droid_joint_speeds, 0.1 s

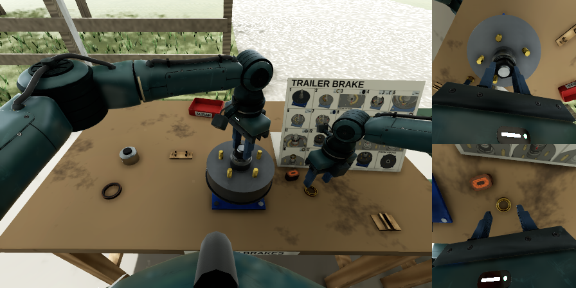R joints 89 58 -109 100 86 -70 28, 450 -303 859, 0 0 -100, 26 -97 0, 54. L joints 92 1 -93 74 93 -88 -166, 464 -67 978, 0 0 -100, 86 51 0, 35. Torso joints 406. Base. Head 0 44. Camera 111 0 1338, 72 0 -70, 0 -100 0

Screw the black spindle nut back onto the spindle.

[0.00, 0.01, 0.00, 0.01, 0.00, 0.00, 0.01, 0.51, 0.00, 0.00, 0.00, 0.02, 0.00, 0.00, 0.36, 0.54, 0.000, 0.000, 0.000, 0.00, 0.00, 0.00]
